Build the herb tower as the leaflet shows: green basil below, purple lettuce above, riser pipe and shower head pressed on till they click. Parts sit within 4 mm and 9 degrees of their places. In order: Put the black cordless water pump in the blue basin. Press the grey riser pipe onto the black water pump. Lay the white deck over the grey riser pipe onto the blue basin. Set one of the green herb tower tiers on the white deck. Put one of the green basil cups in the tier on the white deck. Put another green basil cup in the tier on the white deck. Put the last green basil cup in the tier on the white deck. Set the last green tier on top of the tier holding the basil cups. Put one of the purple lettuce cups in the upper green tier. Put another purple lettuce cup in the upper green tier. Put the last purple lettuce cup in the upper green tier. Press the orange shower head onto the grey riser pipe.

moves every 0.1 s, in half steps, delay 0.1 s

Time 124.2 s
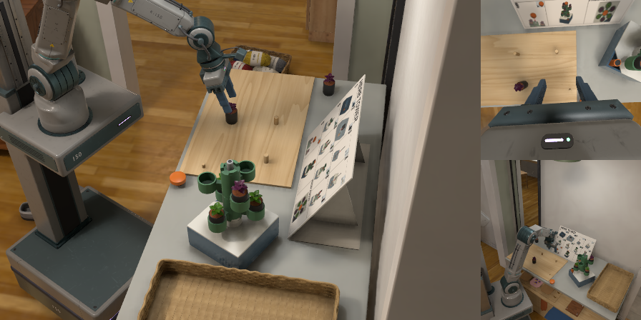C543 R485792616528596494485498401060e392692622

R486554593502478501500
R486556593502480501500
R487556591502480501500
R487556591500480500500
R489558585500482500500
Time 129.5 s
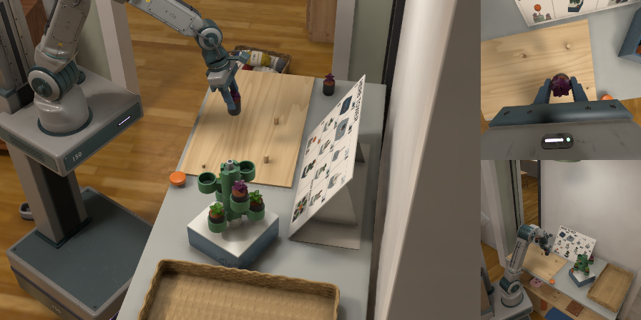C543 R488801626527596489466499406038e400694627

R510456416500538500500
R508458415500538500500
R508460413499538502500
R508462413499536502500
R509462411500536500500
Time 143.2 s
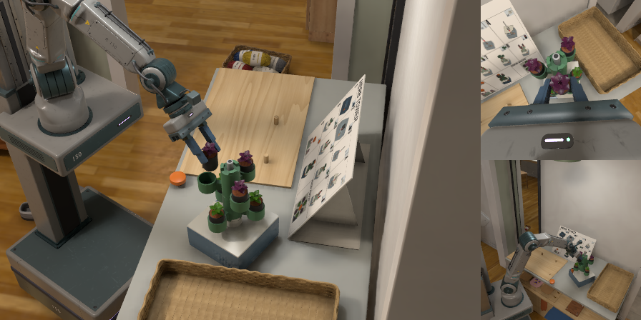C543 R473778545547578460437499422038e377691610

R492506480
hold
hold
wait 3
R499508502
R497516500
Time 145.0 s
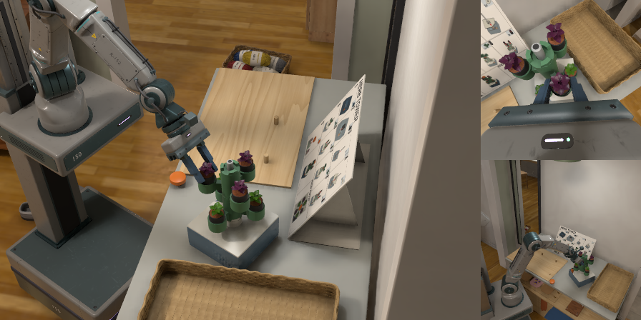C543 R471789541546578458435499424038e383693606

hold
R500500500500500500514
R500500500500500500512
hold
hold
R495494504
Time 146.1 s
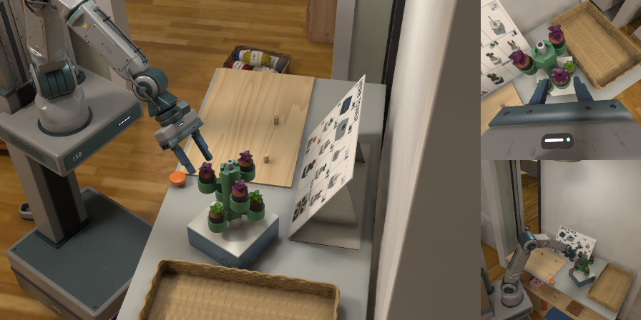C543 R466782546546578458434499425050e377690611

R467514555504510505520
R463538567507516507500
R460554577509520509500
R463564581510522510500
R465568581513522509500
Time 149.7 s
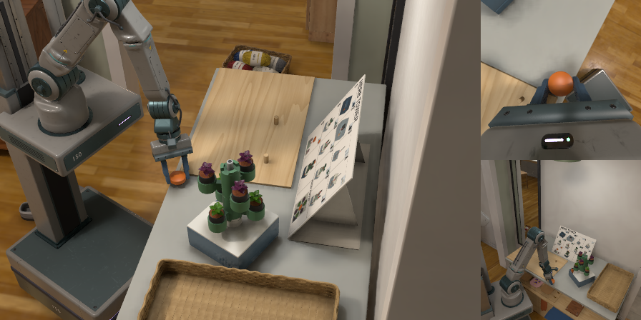C543 R444844594509594468405499469046e413704618

R498462499
R501476498
hold
hold
R500500500
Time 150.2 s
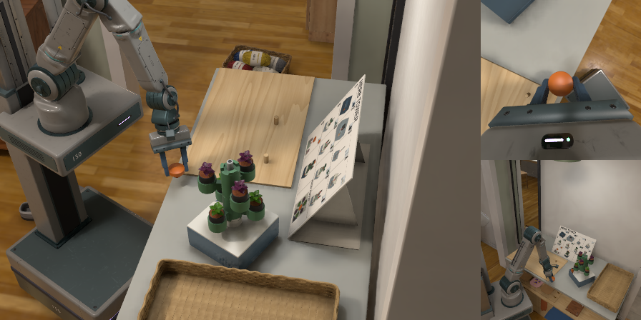C543 R444837594509594468405499469046e406699619

hold
hold
R503484495
R508466489500496500500
R514440476498492499500
R524422466498488499500
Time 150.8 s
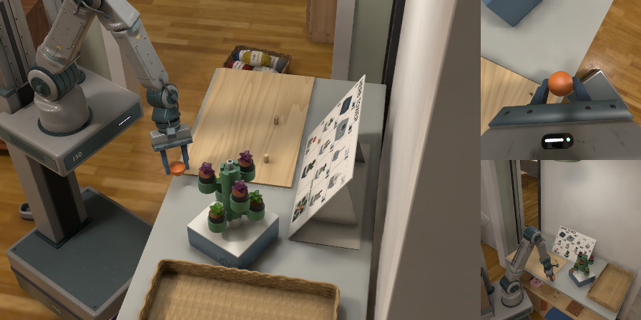C543 R445833593509594468405499468046e403697619

R533410457500484500500
R534408451500482500500
R538408449500480500500
R541410445500478500500
R543412442500478500500
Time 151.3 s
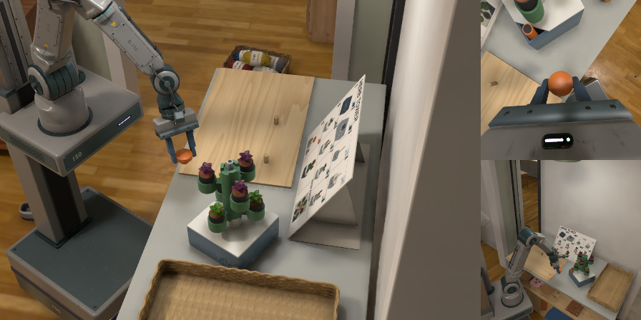C543 R453810582514595470411499455046e386691617

R544414441499478502500
R546414442499478502500
R549418441500478500500
R549422437500478500500
R549424434500478500500e506520453
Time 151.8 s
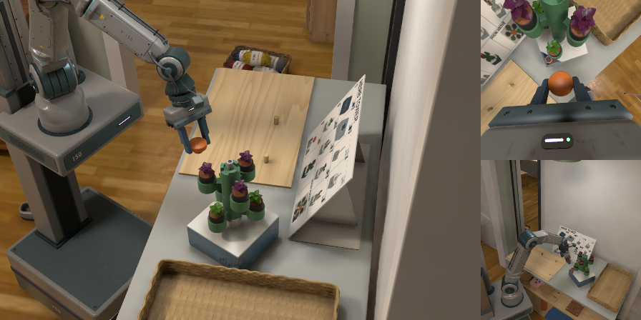C543 R465787567519595475422499438046e382691612

R553428432498480499500
R553436427500482497500
R556452427501484498500
R552472429500486500500
R540492443500490500500
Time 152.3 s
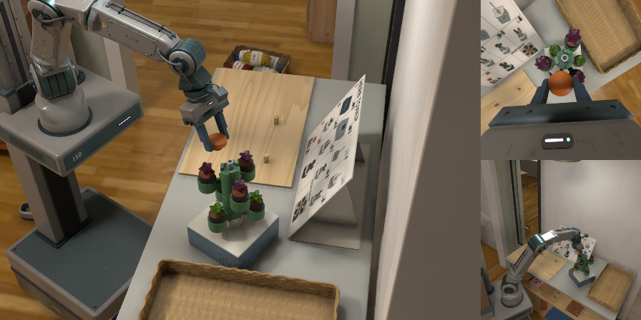C543 R479770548523595479434500425046e387699598

R526504462498494499500
R513506482
hold
hold
hold
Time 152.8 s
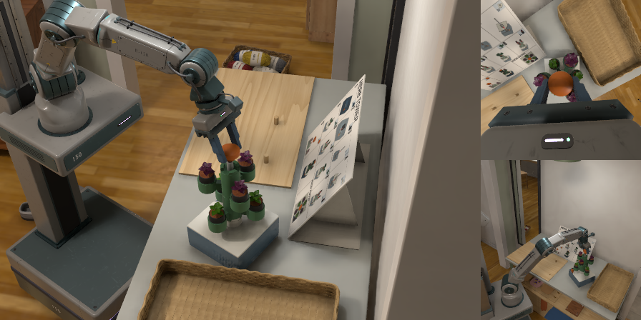C543 R485770539524595480438499421046e393705591

hold
R499508502
R498516503501500498500
R499520502
R500520500
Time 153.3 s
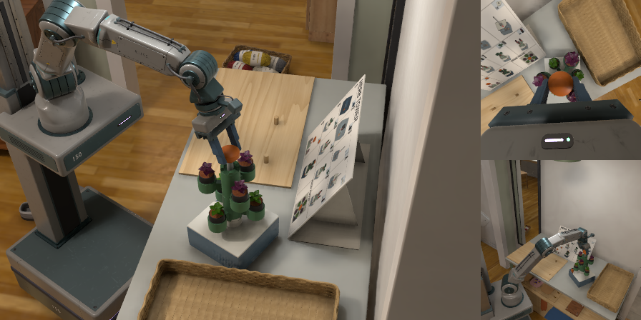C543 R485772540525595480438500421046e393705591

R500520500
R500520500
R500522500
R500524500
hold
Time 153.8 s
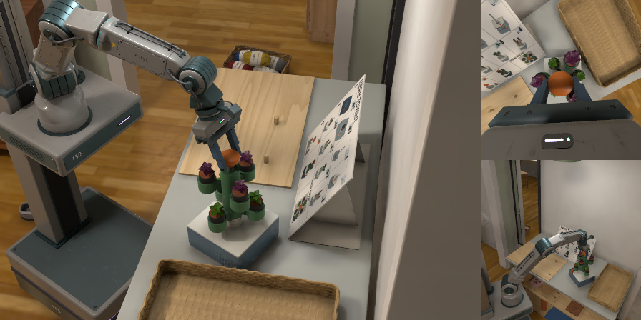C543 R485776540525595480438500421046e393705591

hold
R500510500
R500504500
R500498500
R500494500
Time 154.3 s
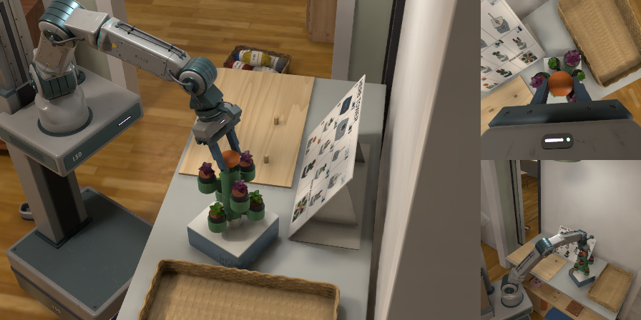C543 R485776540525595480438500421046e392705591

R500496500
R500502500
hold
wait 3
R498502499
hold
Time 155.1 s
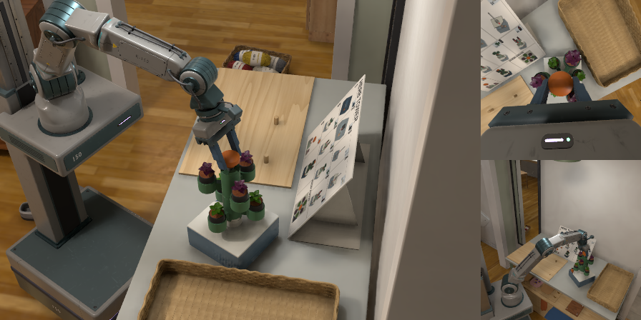C543 R485776540525595481438500421046e393705591

R500504500
hold
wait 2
R500504500500500500518
hold
hold
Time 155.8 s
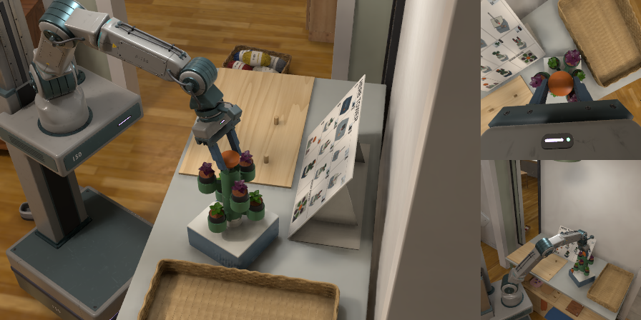C543 R485776540525595481438500421063e393705591

hold
R497490500
R493478503
R488460506500500500516e485490504
R485446511
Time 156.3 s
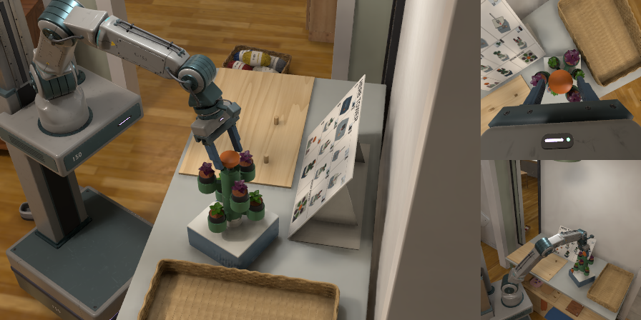C543 R484773540525595480438500421064e392705592

R476442517
R463448528
R449456538
R438462547502500501500
R443470546
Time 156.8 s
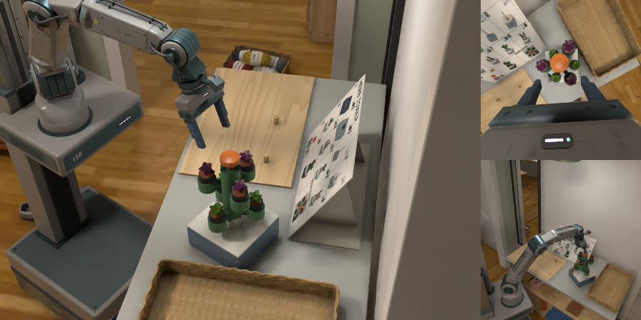C543 R475759547525595481438500421080e384697599

R459480535
R477490518
R490498508
hold
hold
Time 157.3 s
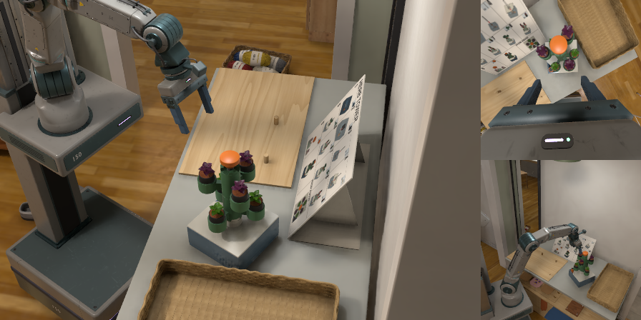C543 R467755554525595481438501421080e376691609

hold
hold
hold
hold
hold
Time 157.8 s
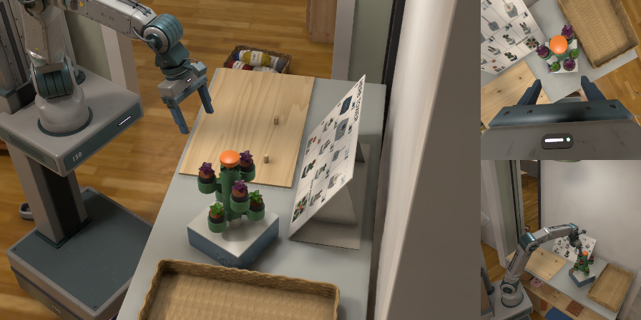C543 R467755554525595481438501421080e376691609

hold
hold
hold
hold
hold
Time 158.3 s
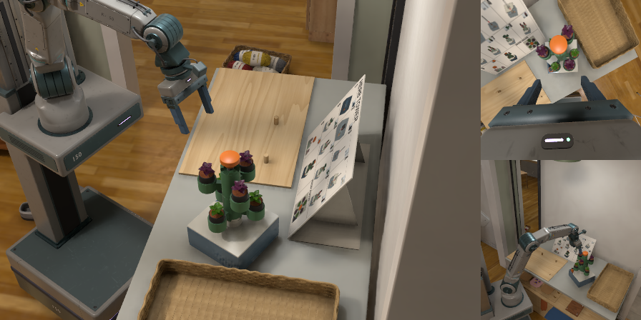C543 R467755554525595481438501421080e376691609

done
